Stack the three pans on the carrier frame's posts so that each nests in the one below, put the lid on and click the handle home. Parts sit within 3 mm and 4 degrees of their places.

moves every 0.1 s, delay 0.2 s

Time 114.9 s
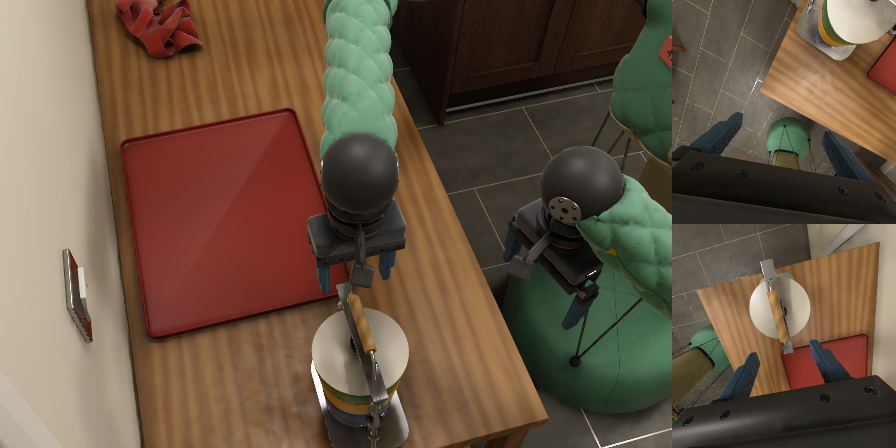C554 R503714384500600500404500474070e517682508 L564719381500600500448500586110e664716326

R491489539500500500504
R491492540
R491493539
R489495539
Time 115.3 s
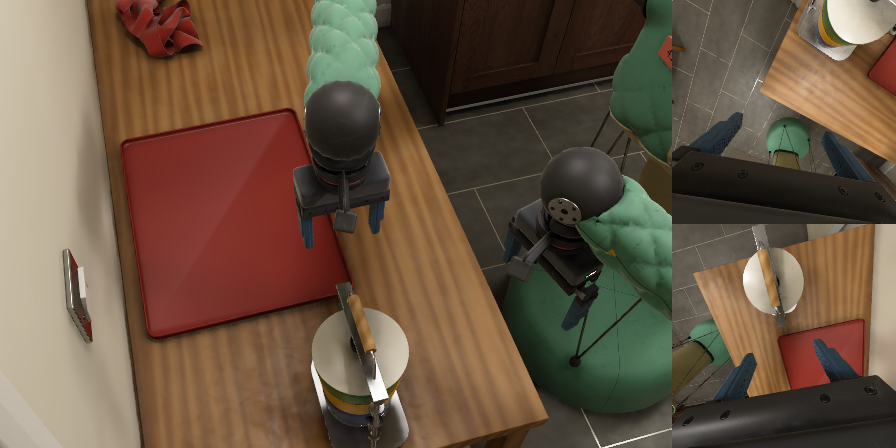C554 R498709401500600499404500473080e511680525 L564719381500600500448500586110e664716326

R488498538
R490499532
R494499525
R496498518
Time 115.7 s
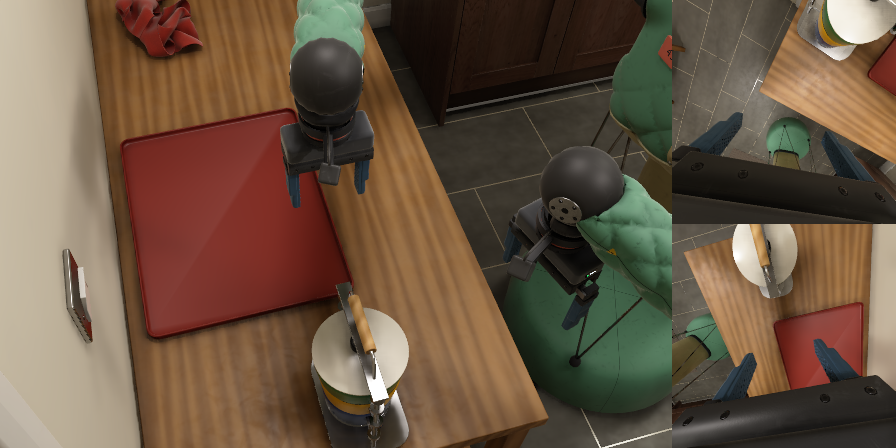C554 R493708416500600499404500473080e508681539 L564719381500600500448500586110e664716326

R498498512
R499498507
hold
hold
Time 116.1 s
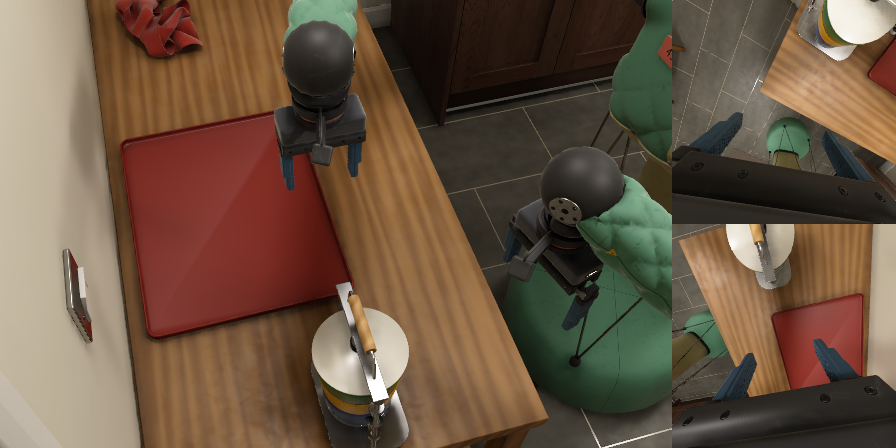C554 R492708421500600500404500473080e507681544 L564719381500600500448500586110e665716326

hold
hold
hold
hold
